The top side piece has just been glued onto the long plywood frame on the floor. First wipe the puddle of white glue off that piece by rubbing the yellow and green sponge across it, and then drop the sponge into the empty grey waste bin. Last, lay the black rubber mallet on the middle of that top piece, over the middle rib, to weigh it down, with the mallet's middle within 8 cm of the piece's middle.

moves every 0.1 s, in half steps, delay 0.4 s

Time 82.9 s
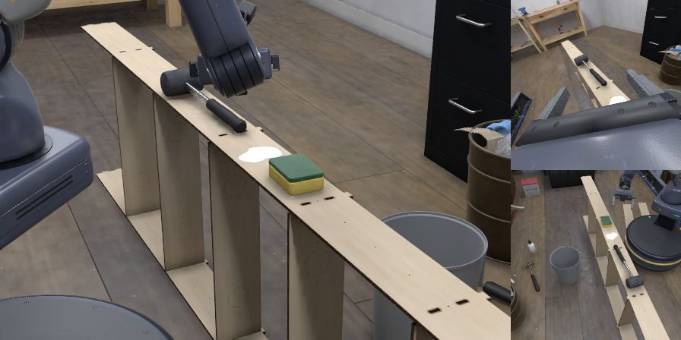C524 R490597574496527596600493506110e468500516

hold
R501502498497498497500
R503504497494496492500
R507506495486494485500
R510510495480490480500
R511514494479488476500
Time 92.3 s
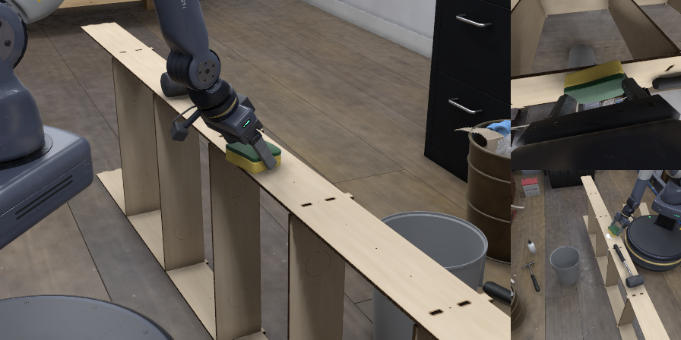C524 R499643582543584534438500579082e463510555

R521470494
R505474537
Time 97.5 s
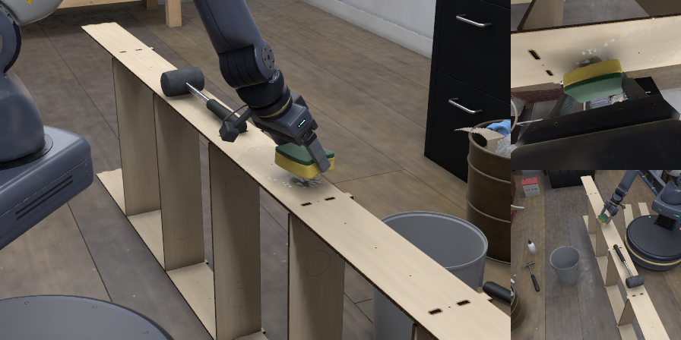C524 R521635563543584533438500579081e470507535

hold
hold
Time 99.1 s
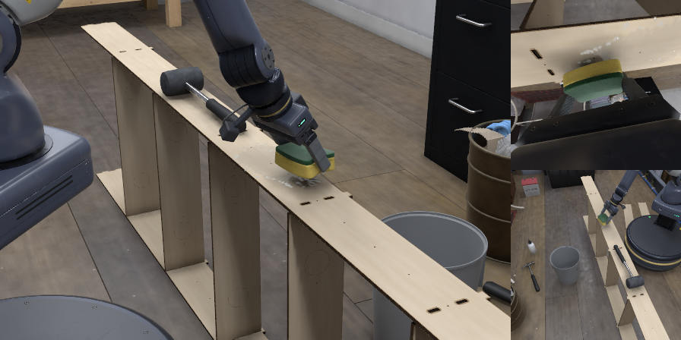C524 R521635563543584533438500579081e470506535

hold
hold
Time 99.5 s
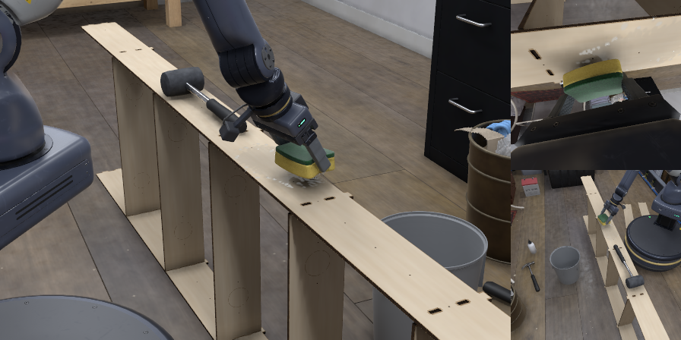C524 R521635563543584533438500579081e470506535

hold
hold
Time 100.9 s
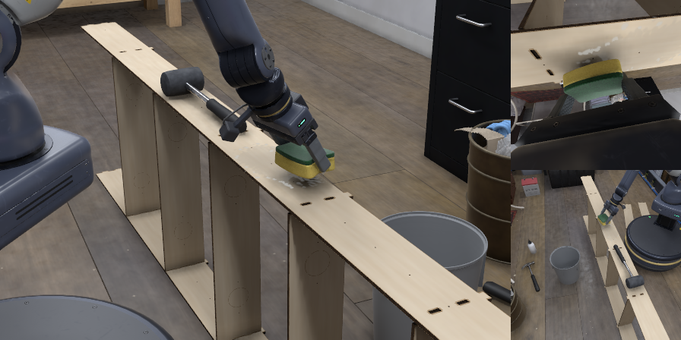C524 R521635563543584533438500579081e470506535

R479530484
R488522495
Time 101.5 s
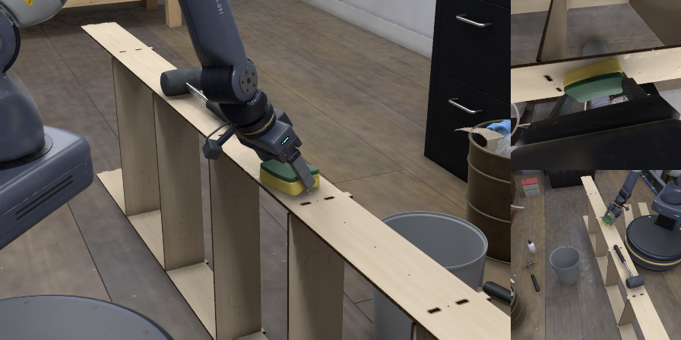C524 R514642559543584533438500579082e473510534

R480502541
R486502541
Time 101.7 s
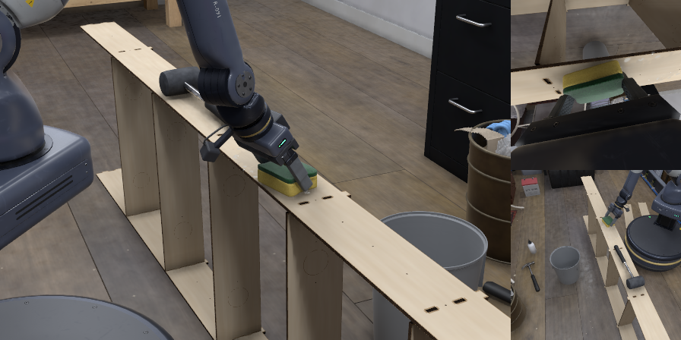C524 R513642560543584533438501579082e474511535

R502500537
R519500530
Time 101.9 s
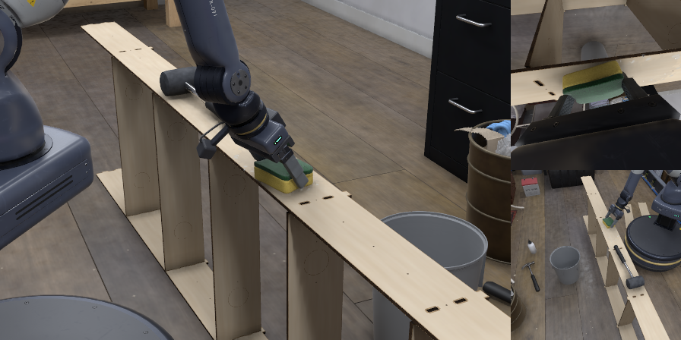C524 R511643564543584533438501579081e473511538

R531502519
R536502505
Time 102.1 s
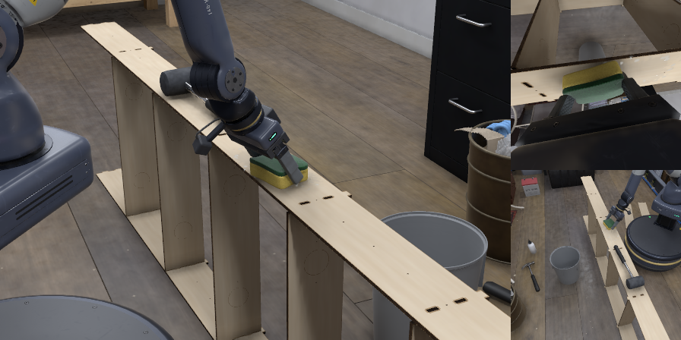C524 R509643568543584533438501579082e471511542

R532500485
R525500471
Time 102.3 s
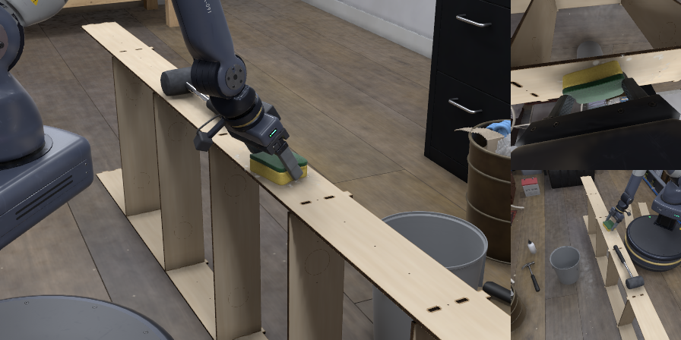C524 R510643572543584533438501579081e470511544

R522500466
R520498465
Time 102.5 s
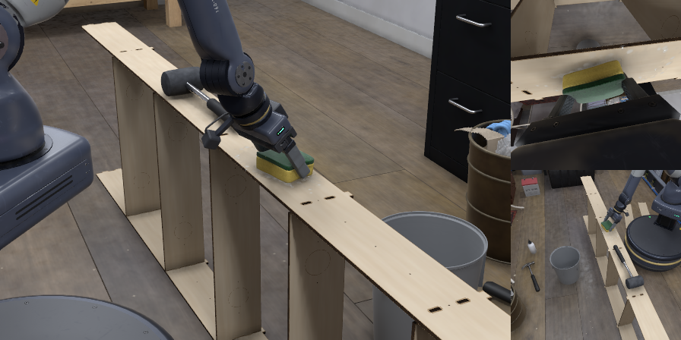C524 R514643573543584533438500579081e471512545

R518488470
R518476479
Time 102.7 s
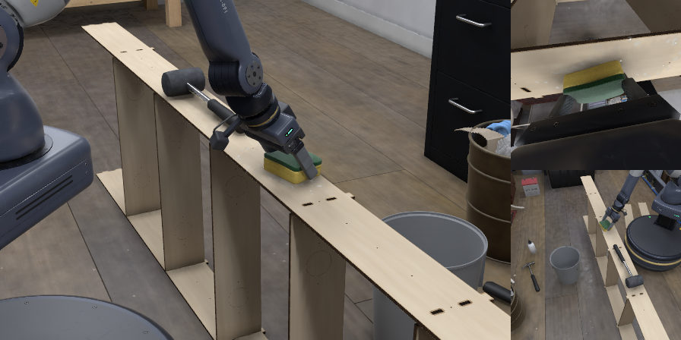C524 R517643571543584534438500579081e472512543

R518466492
R513464501
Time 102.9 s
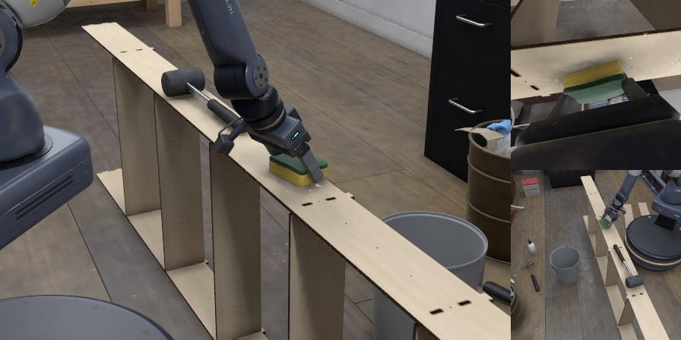C524 R519643567543584534438500579081e473512540

R506478502
R502492501
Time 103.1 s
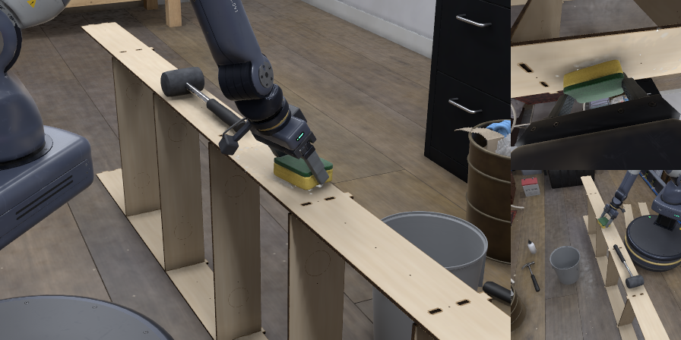C524 R521641564543584534438500579081e474512537

R500498500
hold
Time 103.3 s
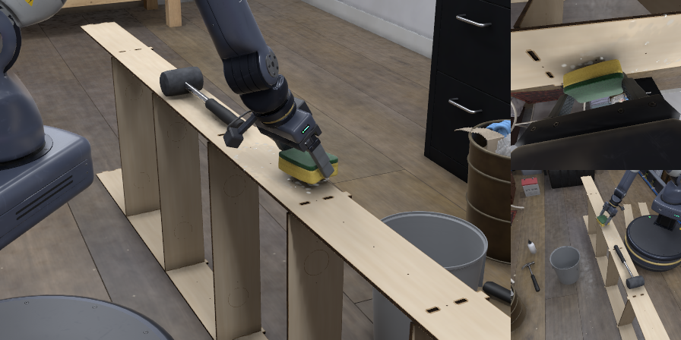C524 R523637564543584534438500579081e472509535

hold
hold
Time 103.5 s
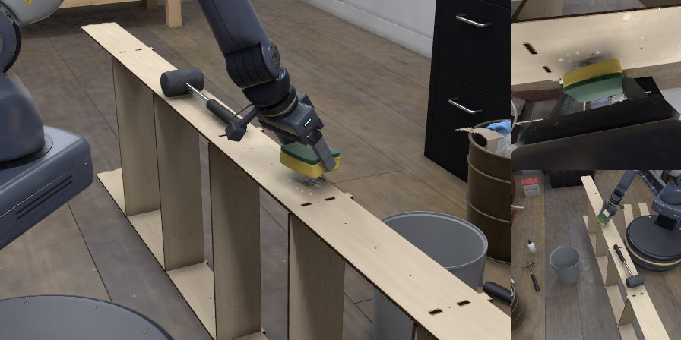C524 R523635564543584533438500579081e471507535

hold
hold
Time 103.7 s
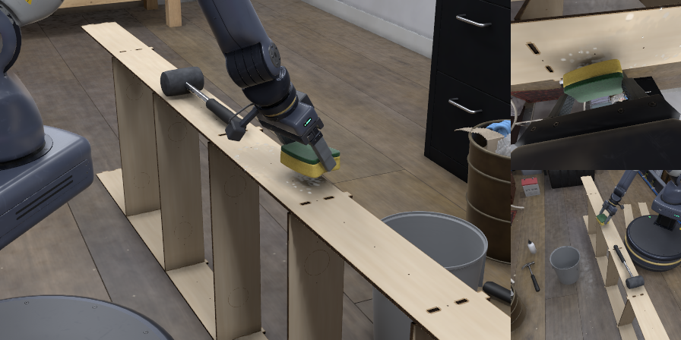C524 R523635564543584533438500579081e471507535

hold
hold
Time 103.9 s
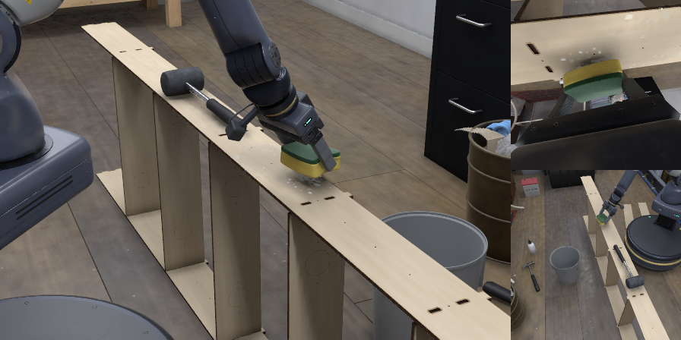C524 R523635564543584533438500579081e471507535

hold
hold
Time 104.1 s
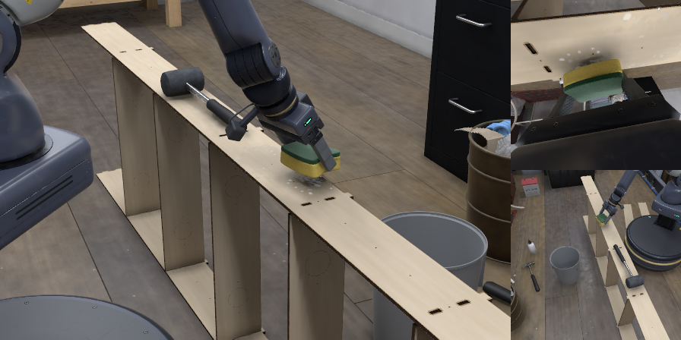C524 R523635564543584533438500579081e471507535

hold
hold
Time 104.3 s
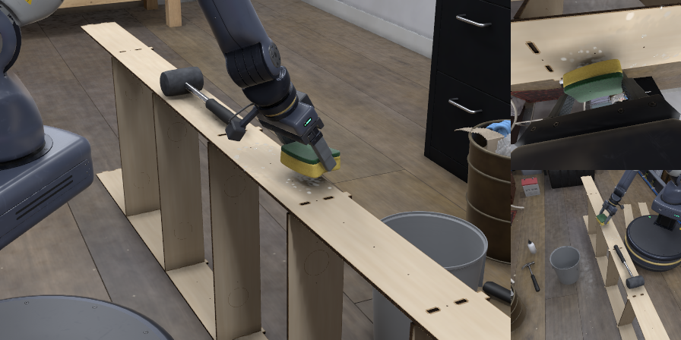C524 R523635564543584533438500579081e471507535

hold
hold
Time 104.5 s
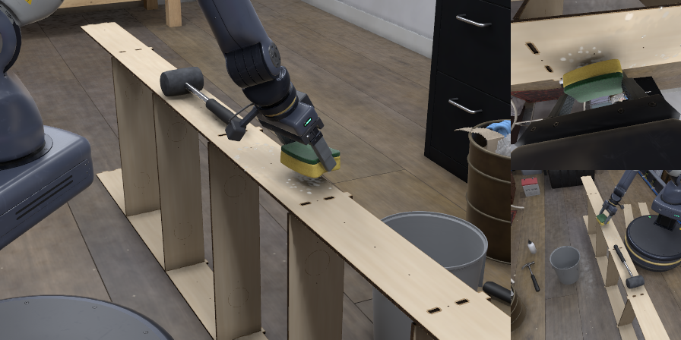C524 R523635564543584533438500579081e471507535

hold
hold
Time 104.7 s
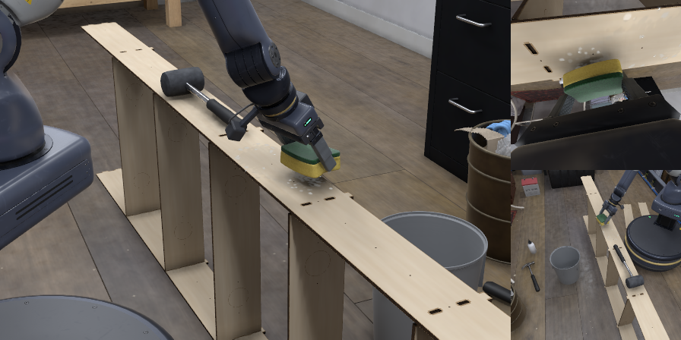C524 R523635564543584533438500579081e471507535

hold
hold
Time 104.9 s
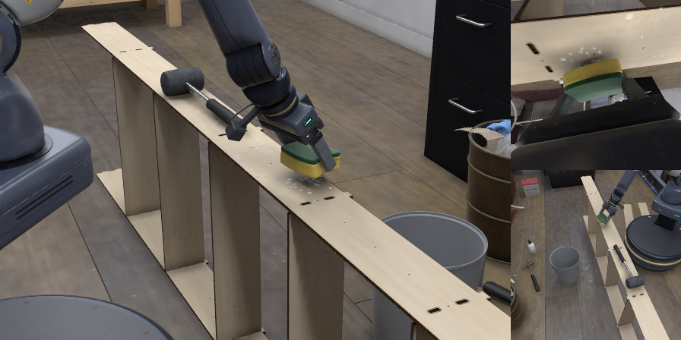C524 R523635564543584533438500579081e471507535

hold
hold
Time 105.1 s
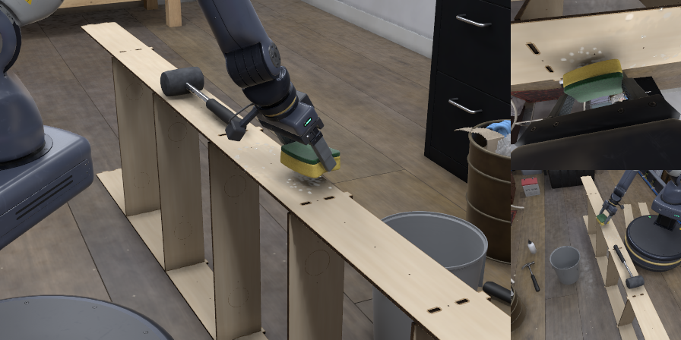C524 R523635564543584533438500579081e471507535

hold
hold
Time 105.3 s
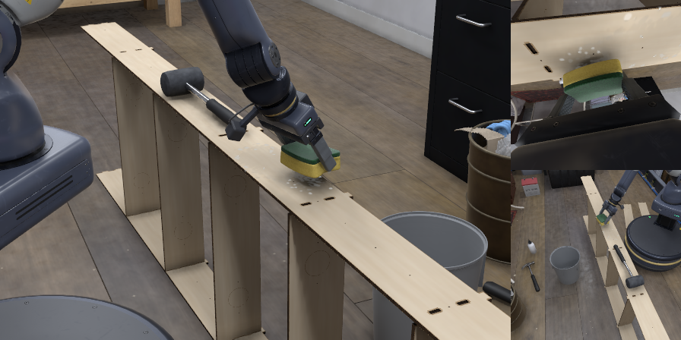C524 R523635564543584533438500579081e471507535

hold
hold
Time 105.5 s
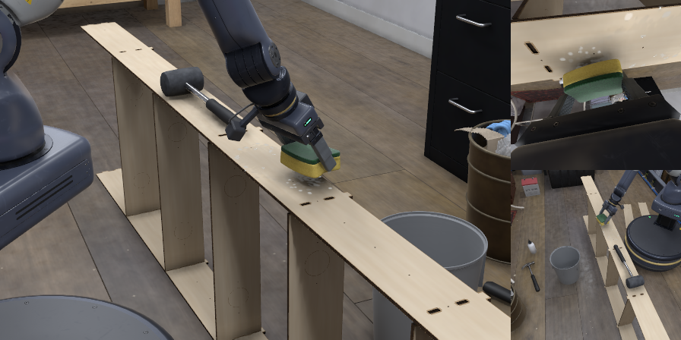C524 R523635564543584533438500579081e471507535

hold
hold
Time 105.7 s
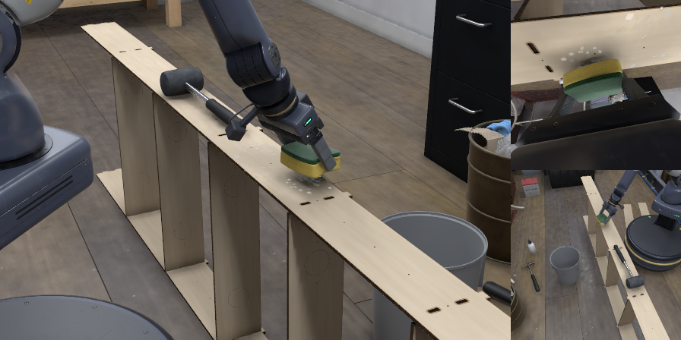C524 R523635564543584533438500579081e471507535

hold
hold
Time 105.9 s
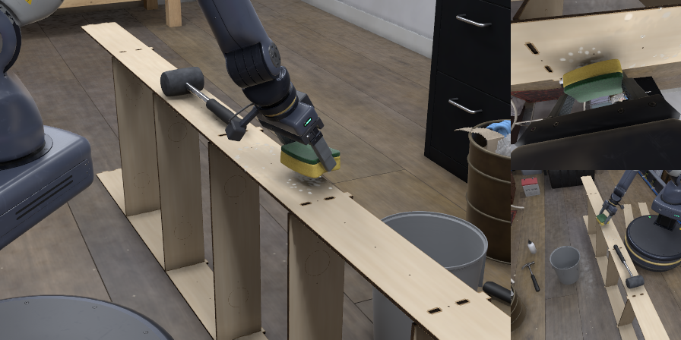C524 R523635564543584533438500579081e471507535

hold
hold
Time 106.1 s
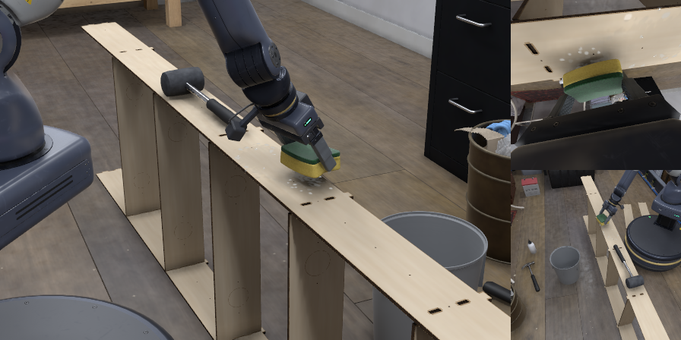C524 R523635564543584533438500579081e471507535

R514498512497500497500
R531496525495502493500
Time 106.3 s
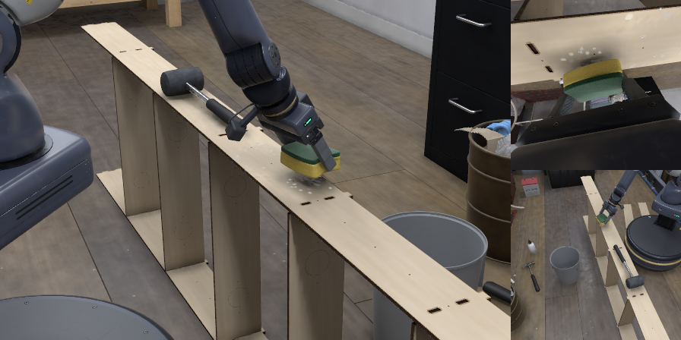C524 R523635564543584533438500579081e471507535

R552496538492502491500
R567494548491502489500
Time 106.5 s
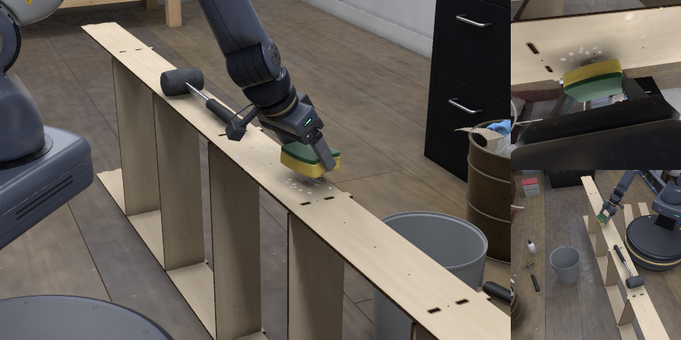C524 R523635564543584533438500579081e471507535

R576496556491504489500
R580498560491504489500
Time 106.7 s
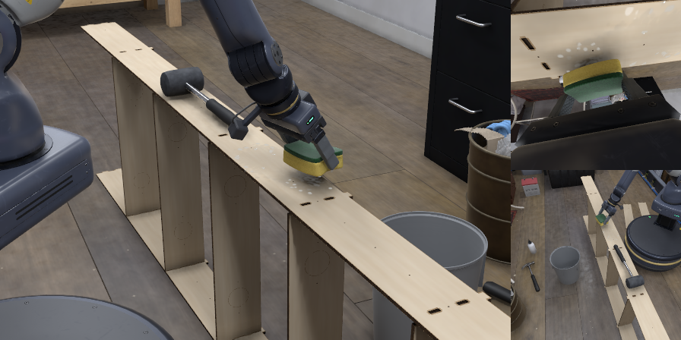C524 R525635566544584532438502579081e471507536

R577500557492502491500
R573502553494500495500
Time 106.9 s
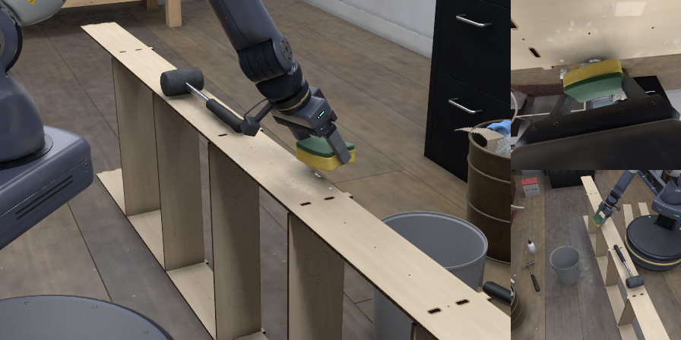C524 R532635570548583529439507579081e471509539

R573506556494500498500
R575512560
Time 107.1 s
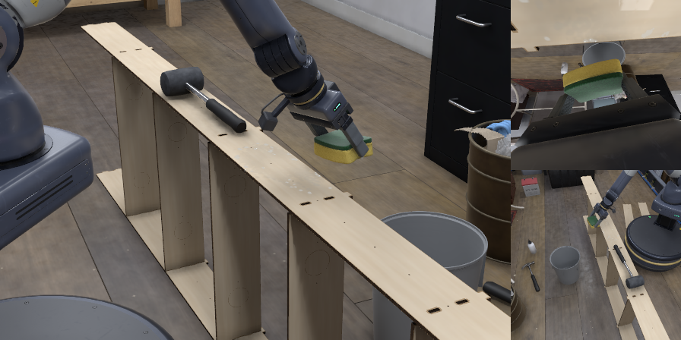C524 R540635577552582525441513580081e472513543

R573518559498498499500
R570522554500496497500
